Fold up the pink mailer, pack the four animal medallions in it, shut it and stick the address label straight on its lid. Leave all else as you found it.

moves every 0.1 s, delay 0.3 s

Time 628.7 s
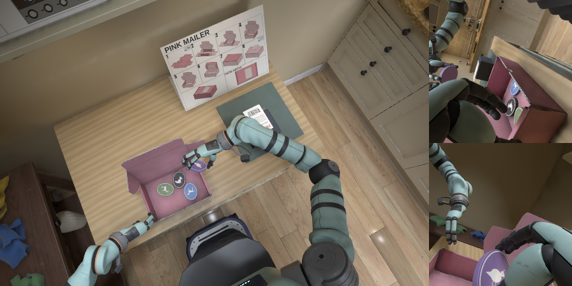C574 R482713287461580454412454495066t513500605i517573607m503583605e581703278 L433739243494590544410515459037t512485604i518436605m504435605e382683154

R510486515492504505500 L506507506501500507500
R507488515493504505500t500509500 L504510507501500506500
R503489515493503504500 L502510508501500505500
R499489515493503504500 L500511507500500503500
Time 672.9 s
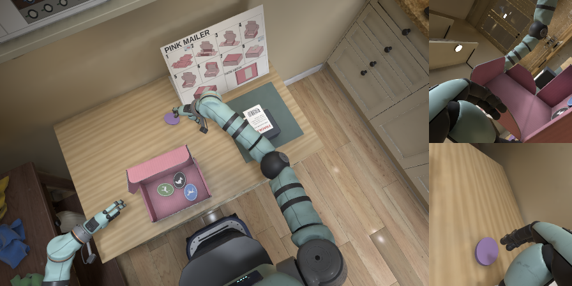C574 R468743340500600500405500531081t513490603i517588604m503590605e543703284 L413732252548574547447567448040t513487605i517435605m503435605e386703150

R502497499e503516509 L501497499e494510499
Re502515509 Le495509500
Re501514509 Le495508500
Re500514509 Le495508501
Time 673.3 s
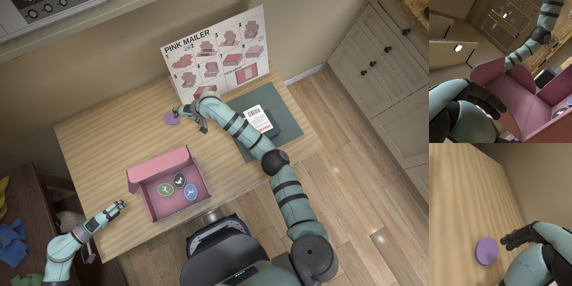C574 R468743339500600500405500531081t513490603i517588604m503590605e545710288 L413731252547574547447567448040t513487605i517435605m503435605e383706150

Re500514510 Le495508501
Re500514510 Le495509501
Re499514510 Le496509501
Re499514510 L502499500e496508501
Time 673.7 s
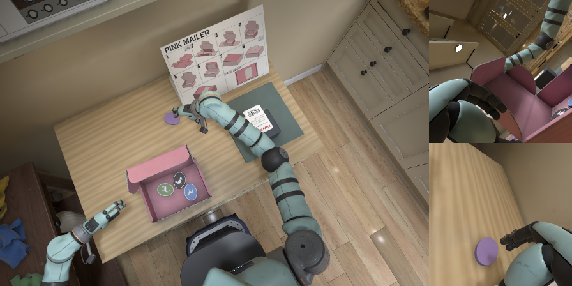C574 R468743339500600500405500531081t513490603i517588604m503590605e547717292 L413731252547574547447567448040t512487605i517435605m503435605e381709149

R501499499e499514511 Le496509502
Re499512510 Le497509501
Re498509508 Le498507501
R502498500e498507506 L501499499e498506501
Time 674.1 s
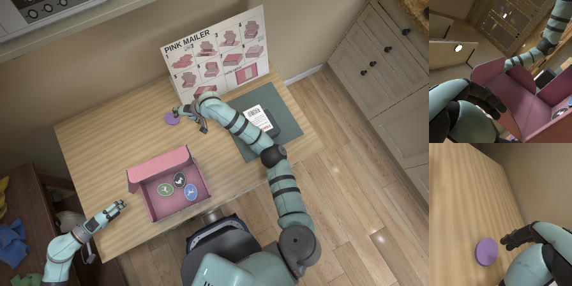C574 R468743339500600500405500531081t513490603i517588604m503590605e548724296 L413731252547574547447567448040t513487605i517435605m503435605e379712149

Re498507504 Le499506502
R501500499
Re498503502 Le499503502
hold
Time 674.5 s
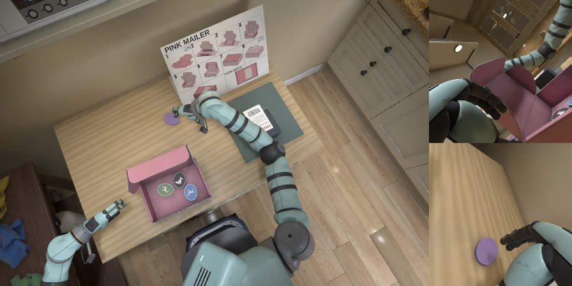C574 R468743340500600500405500531081t513490603i517588604m503590605e548728300 L413731253548574547447567448040t513487605i517435605m503435605e378714149

hold
hold
hold
hold
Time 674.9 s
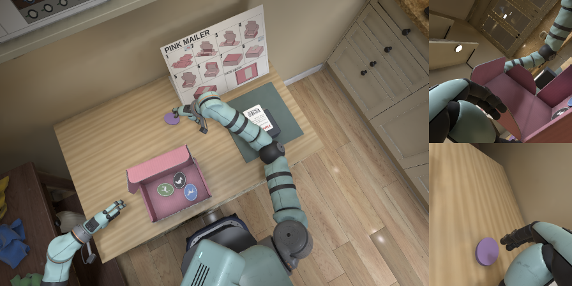C574 R468743339500600500405500531081t513490603i517588604m503590605e548730301 L413731252548574547447567448040t512487605i517435605m503435605e378715149

hold
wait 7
R497502501
R492506503
R487508504
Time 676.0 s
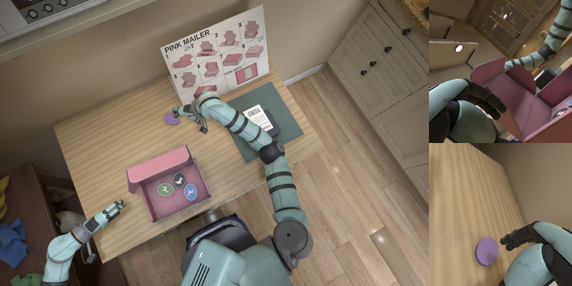C574 R468743339500600500405500531081t513490603i517588604m503590605e548730301 L413731252548574547447567448040t513487605i517435605m503435605e378715149

R485509504
R484511505
R484512506
R483512506
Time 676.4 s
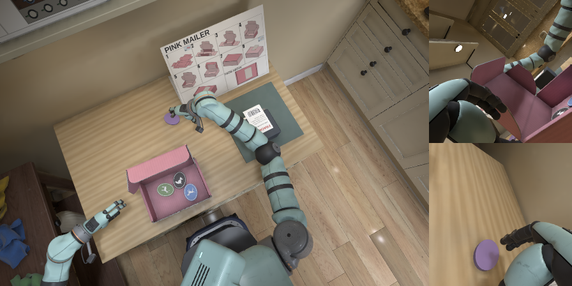C574 R463746341500600500405500531081t513490603i517588604m503590605e544730300 L413732253548574547447567448040t513487605i517435605m503435605e378715149

R483511506
R485511505
R487511505
R491511503
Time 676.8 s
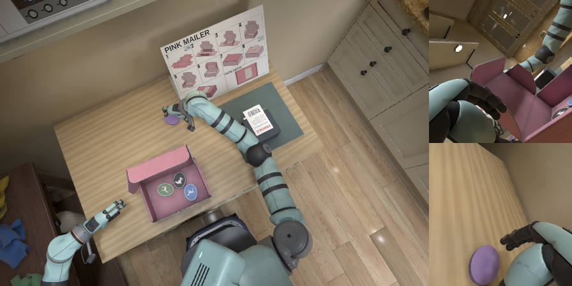C574 R455752344500600500405501531081t513490603i517588604m503590605e536730299 L413732253548574547447567448040t513487605i517435605m503435605e378715149

R494509501
R498504500
R500500499
hold
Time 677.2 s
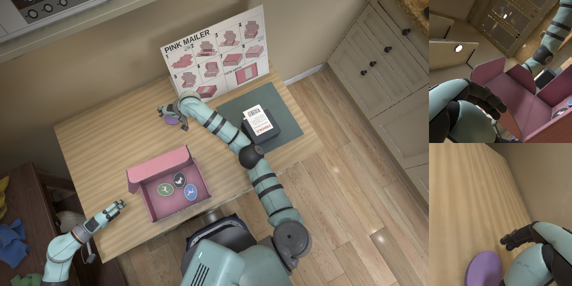C574 R450758346500600500405501531081t513490603i517588604m503590605e529728297 L413732253548574547447567448040t512487605i517435605m503435605e378715149

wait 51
R502499499
R502501500
R502503500
R501504500
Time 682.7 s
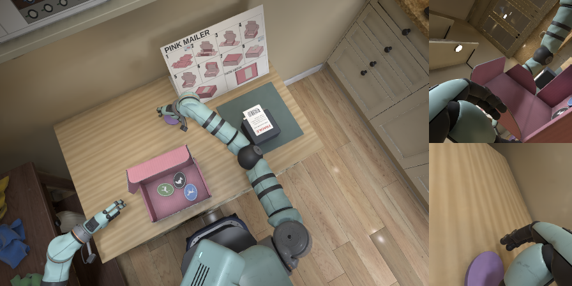C574 R449759346500600500405500531081t513490603i517588604m503590605e528729296 L413732253548574547447567448040t513487605i517435605m503435605e378715149

R501504500
R502503499
R503504499
R503505500
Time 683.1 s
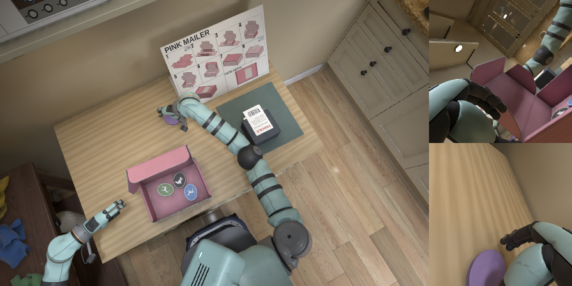C574 R449760347500600500405500531081t513490603i517588604m503590605e527729296 L413732253548574547447567448040t512487605i517435605m503435605e378715149

R502505500
R502504500
R502504500
R501498499
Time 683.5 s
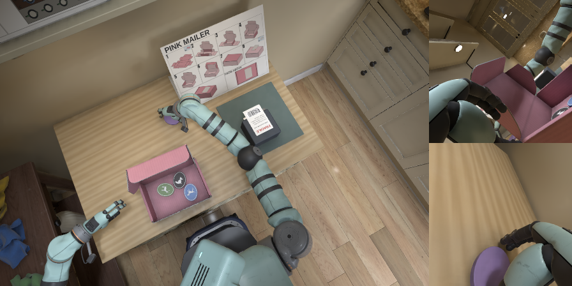C574 R449763347500600500405500531081t513490603i517588604m503590605e528730296 L413732253548574547447567448040t513487605i517435605m503435605e378715149

hold
R501498499
hold
hold
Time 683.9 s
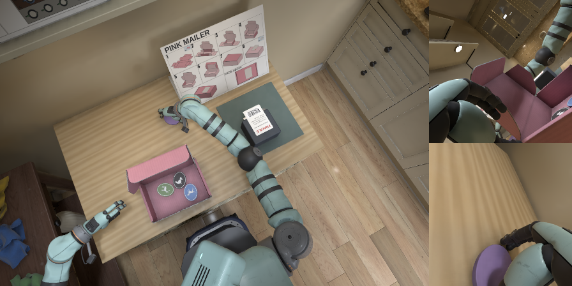C574 R449764347500600501405500531081t513490603i517588604m503590605e528731296 L413731252548574547447567448040t512487605i517435605m503435605e378715149

hold
hold
Rt500505502i500498501m500498500
Rt500510501i500495501m500495500
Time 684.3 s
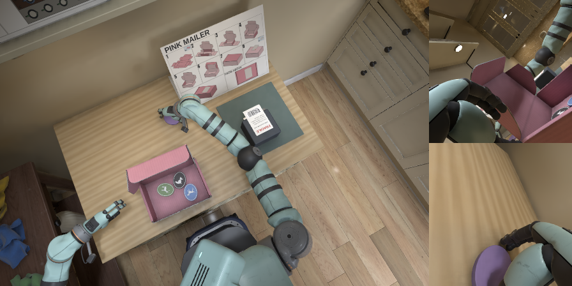C574 R449764347500600500405500531081t513490603i517588604m503590605e528731296 L413732253548574547447567448040t513487605i517435605m503435605e378715149

hold
Ri500495500m500495500
Rt500505500i500496500m500495500
Rt500506500i500496500m500495500
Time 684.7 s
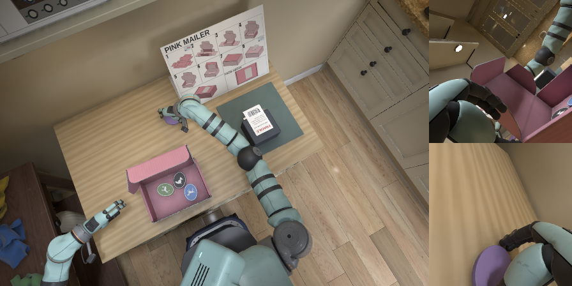C574 R449764347500600500405500531077t513496605i517585605m503587605e527731296 L413732253548574547447567448040t512487605i517435605m503435605e378715149

Rt500506500i500496500m500495500
Rt500501500i500501500m500495500
Rm500499500
Rt500509500i500495500m500498500
Rt500517500i500490501m500496500
Rt501523498i500486500m500493500
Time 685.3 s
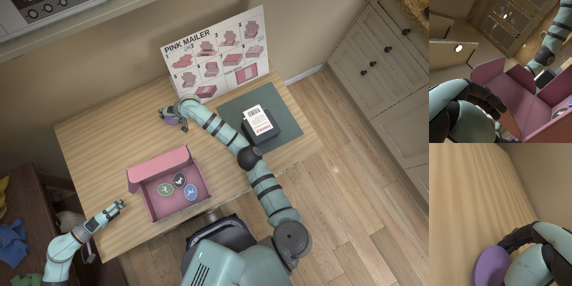C574 R449764347500600500405500531067t513502604i517581605m503581605e527731296 L413732253548574547447567448040t513487605i517435605m503435605e378715149

Ri500487501
Ri499486501m500491500
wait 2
R502497499
R502495499
R501492499
R502491499
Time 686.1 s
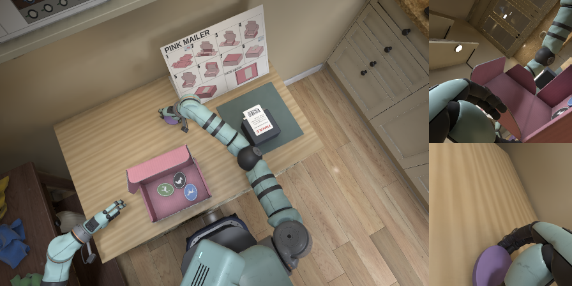C574 R449763347500600500405500531063t513505604i518579606m503581605e528731296 L413732253548574547447567448040t512487605i517435605m503435605e378715149

R506491498
R511490496
R516491494
R519492493
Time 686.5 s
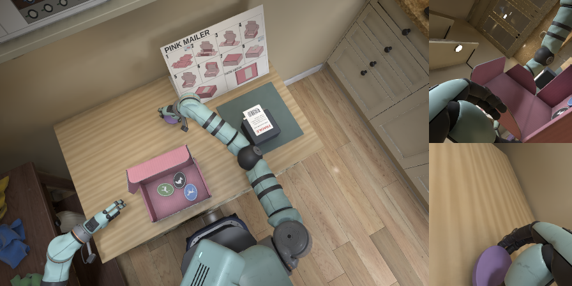C574 R449761347500600500405500531063t513505604i518579606m503581605e528730296 L413732253548574547447567448040t513487605i517435605m503435605e378715149

R521493491500499500500
R522494491500498500500
R523496490499497500500
R524497490
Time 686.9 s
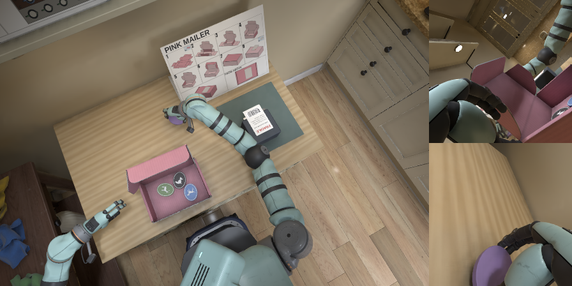C574 R456758345500600501405500531063t513505604i518579606m503581605e535732298 L413732253548574547447567448040t513487605i517435605m503435605e378715149

R524497489499498500500
R524496488499497500500t500521498m501492500
R524496488
R523497490500498500500
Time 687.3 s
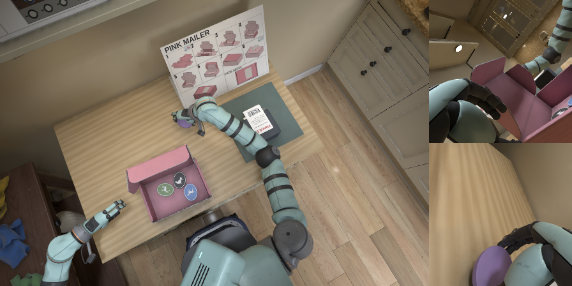C574 R466757340500600501404500528063t513505604i518579606m503581605e545736298 L413732253548574547447567448040t513487605i517435605m503435605e378715149

R521497492
R520497493499498499500
R517497493
R514498493499499500500
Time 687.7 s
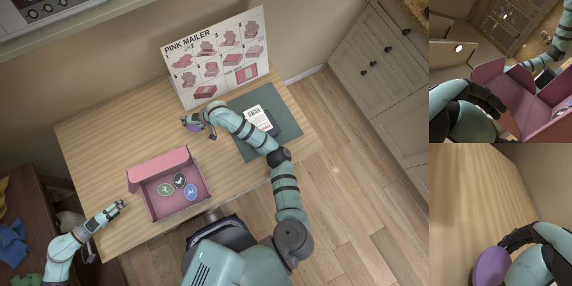C574 R475756336500600501403500525063t513505604i518579606m503581605e556739298 L413732252548574547447567448040t512487605i517435605m503435605e378715149

R509498496
hold
hold
hold
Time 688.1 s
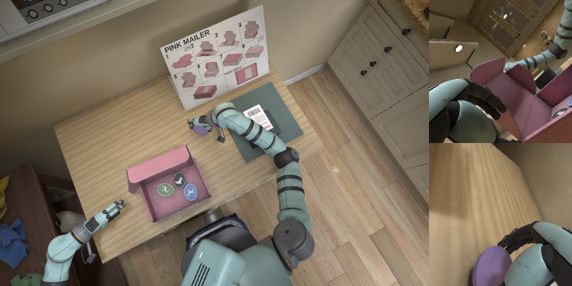C574 R482755333500600500403500524063t513505604i518579606m503581605e563740297 L413732253548574547447567448040t512487605i517435605m503435605e378715149

hold
R501499499
L501499499
Re497499497 Le500500502
R501499500e497497495 L501499499e500498502
R501499499e497494493 Le501497502
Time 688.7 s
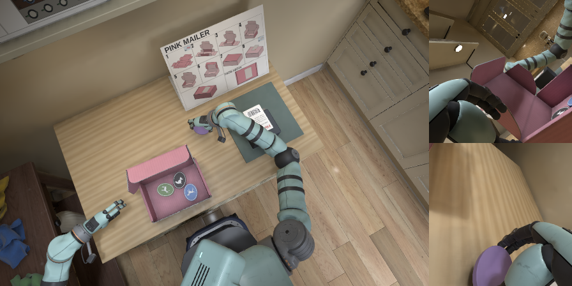C574 R482755333500600500403500523063t513505604i518579606m503581605e563740297 L413732253548574547447567448040t512487605i517435605m503435605e378715149

Re497493492 Le501498502
Re497491491 Le502496502
Re496490490 L501500499e502496502
R501500500e496488489 Le503495502
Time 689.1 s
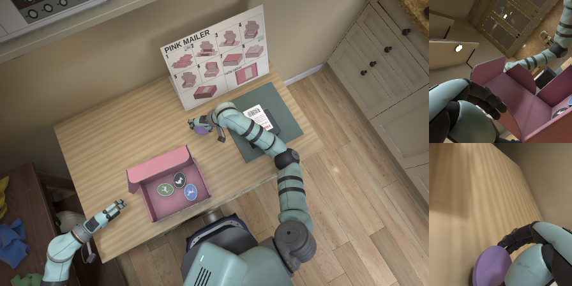C574 R482756333500600500403501523063t513505604i518579606m503581605e563738295 L413732253548574547447567448040t513487605i517435605m503435605e378715149

Re496487489 Le504494502
Re496486489 Le504493502
Re496486489 Le504493503
Re496486490 Le505493502
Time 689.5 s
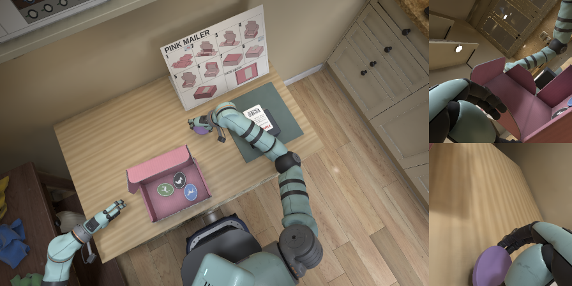C574 R482756333500600500403501523063t513505604i518579606m503581605e562734291 L413732253548574547447567448040t513487605i517435605m503435605e380713149

R501499499e495486490 Le505493502
Re495485490 Le505493503
R501498499e495484491 L501498499e505492503
Re495485492 Le505492503
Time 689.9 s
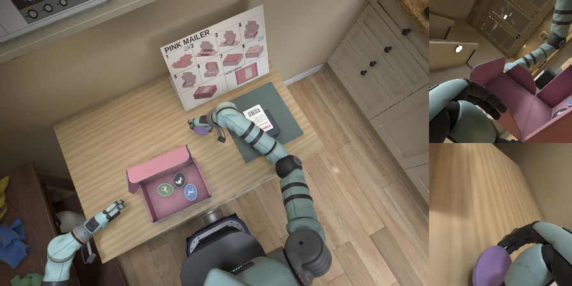C574 R482756333500600500403500523063t513505604i518579606m503581605e561727286 L413732252548574547447567448040t513487605i517435605m503435605e382709149

Re495488494 Le504494503
Re496490496 L501498499e503495502
R501498499e497492497 Le502496502
R501497500e497494498 L501497500
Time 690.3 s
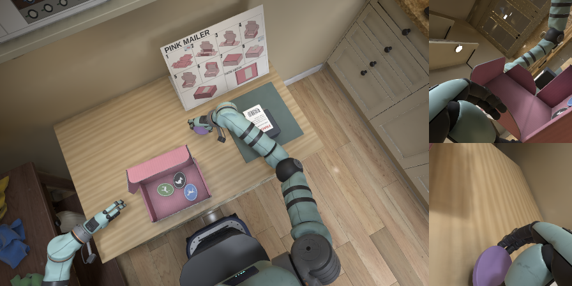C574 R482756333501600500403501523063t513505604i518579606m503581605e559721282 L413732252548574547447567448040t513487605i517435605m503435605e384706150

Re498497499
hold
hold
R506495493501499500500
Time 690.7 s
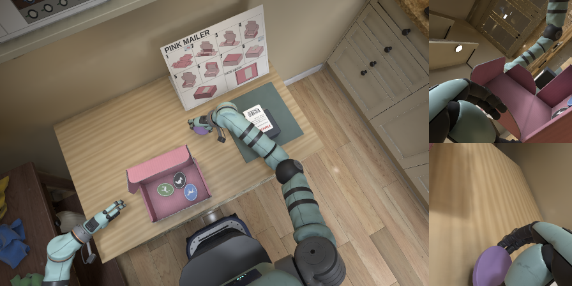C574 R482756333500600500403501523063t513505604i518579606m503581605e558717281 L413732252548574547447567448040t513487605i517435605m503435605e385704150

R511494487501497500500
R514493482500497500500
R515492480499497500500
R516492478499496500500
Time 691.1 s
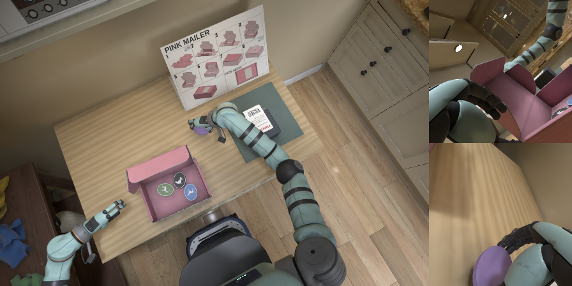C574 R483755332501600500403501523063t513505604i518579606m503581605e560718280 L413732253548574547447567448040t513487605i517435605m503435605e385704150

R516492477500496501500
R516492475500496500500
R516490472499496500500
R514488469499495500500
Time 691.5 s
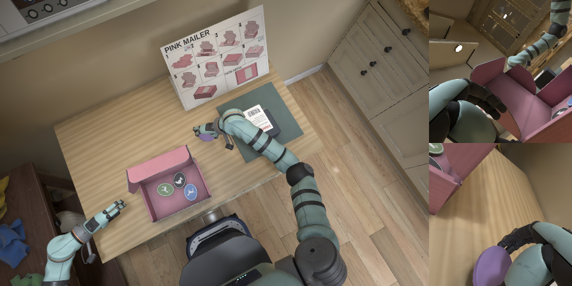C574 R488753324501600501402501518062t513505604i518579606m503581605e569720278 L413732252548574547447567448040t513487605i517435605m503435605e385704150

R512487467499495500500
R512485466499495500500e517499494
R512484464499494500500e516498494
R510484462499493500500e515496496
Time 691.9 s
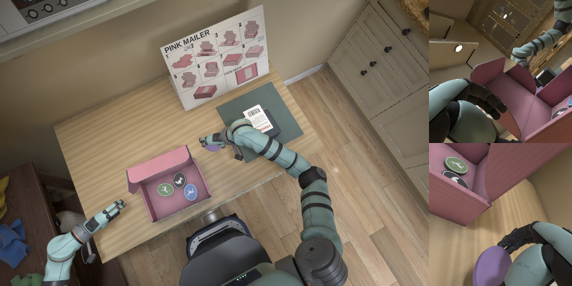C574 R495749312500600501401500512062t513505604i518579606m503581605e579721275 L413732252548574547447567448040t513487605i517435605m503435605e385704150

R508485462499494500500e513496498
R499488464499495500500e504498500
R490492466499495500500e493501503
R483493467499495500500e485502505
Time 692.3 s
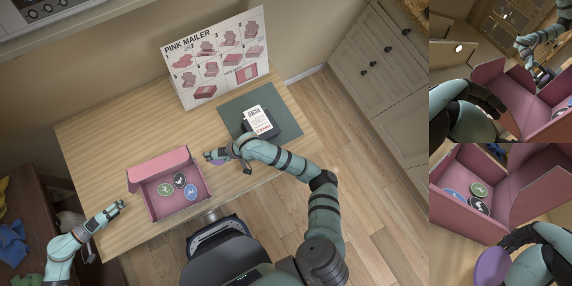C574 R499743296500600501400500503062t513505604i518579606m503581605e587720272 L413732252548574547447567448040t513487605i517435605m503435605e385704150

R478494468499496500500t502521498i498487500m502491500e479504506
R475495470499497500500e473505505 L501498499
R472497473500497500500
R469499477500497500500
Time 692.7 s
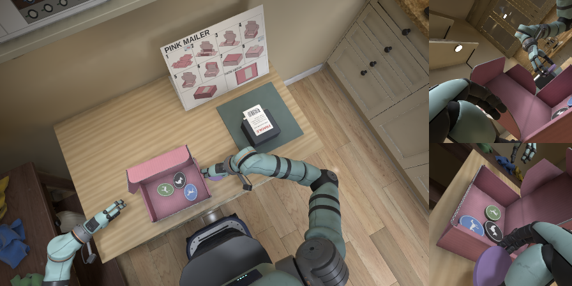C574 R495740281500600501400500496062t513505604i518579606m503581605e586720273 L413732252548574547447567448040t513487605i517435605m503435605e385704150

R466500480500497501500
R466500483500497501500e462506499
R466500485500497501500
R467500485500498501500
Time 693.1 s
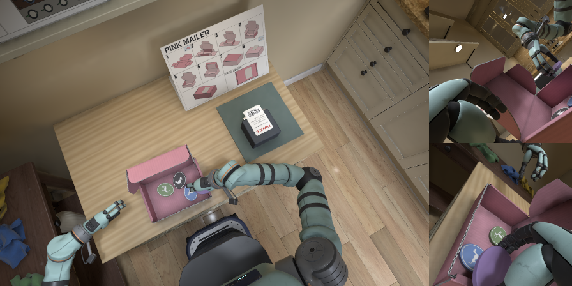C574 R483739270501600500400501492062t514505604i517579605m504581605e573722276 L413732252548574547447567448040t513487605i517435605m503435605e385704150

R469499485500498501500
R473503486500498501500
R478509488
R484516492e486511487
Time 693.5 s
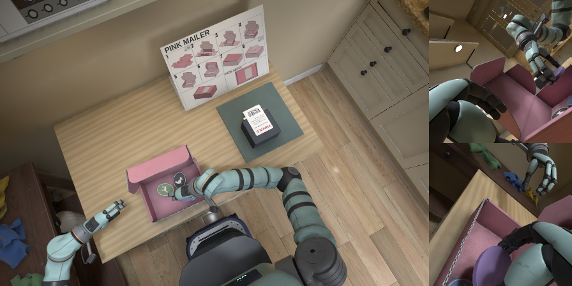C574 R467740263501600500401501488062t514505604i517579605m504581605e557724275 L413732252548574547447567448040t513487605i517435605m503435605e385704150

R490522495e493514485
R495524497t500521498m501492500e499514486
R499524497
R501522499
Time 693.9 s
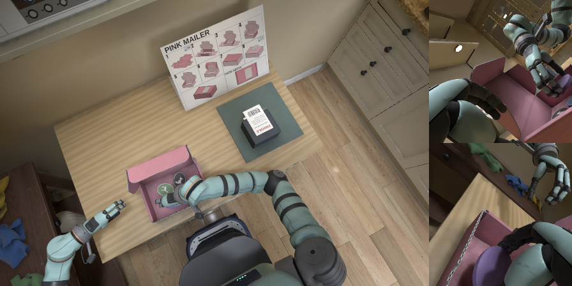C574 R456745258501600500401501486062t514505604i517579605m504581605e547726272 L413732252548574547447567448040t513487605i517435605m503435605e385704150

R501518500
R501510500
hold
hold
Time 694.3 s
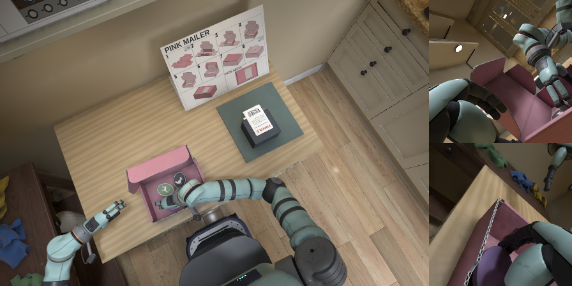C574 R454756257500600500401500486062t513505604i517579605m504581605e547731267 L413732252548574547447567448040t513487605i517435605m503435605e385704150

hold
R501499499
R501500500
R501502500
R501503500
